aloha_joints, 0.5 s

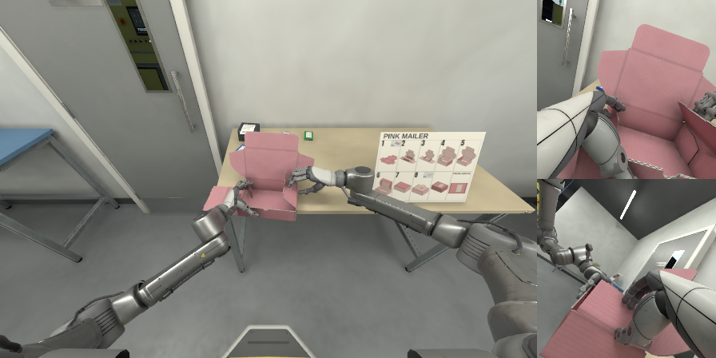R joints 37 52 -57 85 -23 41 75, 606 -112 113, 13 66 -74, 14 73 67, 43, tips 14 22 134, 25 84 135, 7 80 135, -11 80 131. L joints 12 30 -45 110 -13 -34 106, 597 56 60, 33 -76 -55, -94 -29 -17, 104, tips 8 18 128, 26 -120 130, 15 -125 128, -14 -123 127. Torso joints 816. Base. Head 0 45. Camera 133 -1 637, 71 0 -71, 0 -100 0
[0.206, 0.531, -0.781, 1.923, -0.231, -0.600, 1.855, 1.00, 0.008, 0.018, 0.128, 0.026, -0.120, 0.130, 0.015, -0.125, 0.128, -0.014, -0.123, 0.127, 0.646, 0.905, -1.002, 1.477, -0.405, 0.718, 1.314, 0.42, 0.014, 0.022, 0.134, 0.025, 0.084, 0.135, 0.007, 0.080, 0.135, -0.011, 0.080, 0.131, 0.816, 0.000, 0.000, 0.000, 0.000, 0.784]

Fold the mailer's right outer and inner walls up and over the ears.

[0.216, 0.541, -0.791, 1.916, -0.187, -0.603, 1.865, 1.00, 0.007, 0.018, 0.128, 0.024, -0.121, 0.130, 0.006, -0.122, 0.130, -0.012, -0.117, 0.129, 0.649, 0.855, -1.034, 1.426, -0.421, 0.706, 1.295, 0.56, 0.013, 0.016, 0.134, 0.025, 0.090, 0.135, 0.007, 0.086, 0.135, -0.011, 0.086, 0.131, 0.815, 0.000, 0.000, 0.000, 0.000, 0.784]
